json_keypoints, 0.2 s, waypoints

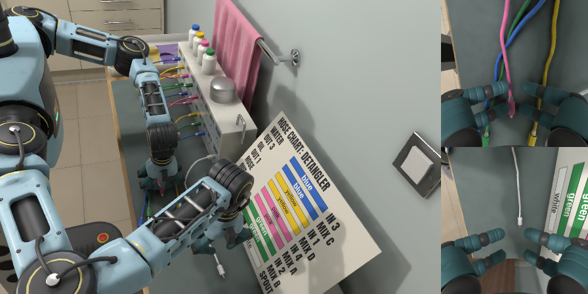R 417 -384 910, 0 0 -100, 100 0 0, 24, tips 19 -20 109, 19 20 109, -19 20 109, -19 -20 109. L 353 -90 797, 0 14 -99, 100 -3 -1, 14, tips 19 15 109, 19 -15 109, -19 -15 109, -19 15 109. Base. Camera 224 -723 1590, 31 65 -69, 93 -34 10
{"right": {"points": [416.4, -383.7, 1030.4, 394.6, -383.7, 910.3, 438.6, -383.8, 910.4], "thumb": [18.6, -20.0, 109.0], "index": [18.6, 20.3, 109.3], "middle": [-18.6, 20.3, 108.9], "ring": [-18.6, -20.3, 109.3]}, "left": {"points": [353.6, -107.1, 915.7, 370.3, -91.0, 796.8, 336.5, -89.9, 797.0], "thumb": [18.6, 15.1, 108.8], "index": [18.6, -14.9, 109.0], "middle": [-18.6, -14.9, 108.8], "ring": [-18.6, 14.6, 108.7]}, "base": [0.0, 0.0, 0.000]}

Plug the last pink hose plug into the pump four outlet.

{"right": {"points": [417.0, -383.6, 1030.5, 394.1, -383.2, 910.6, 439.0, -383.7, 910.4], "thumb": [18.6, -20.4, 109.0], "index": [18.6, 20.8, 108.8], "middle": [-18.6, 20.6, 108.8], "ring": [-18.6, -20.9, 108.6]}, "left": {"points": [359.0, -106.7, 915.3, 375.1, -90.0, 796.4, 341.5, -89.8, 796.6], "thumb": [18.6, 14.8, 108.1], "index": [18.6, -15.1, 108.9], "middle": [-18.6, -14.9, 108.9], "ring": [-18.6, 14.8, 108.9]}, "base": [0.1, 0.0, -0.001]}
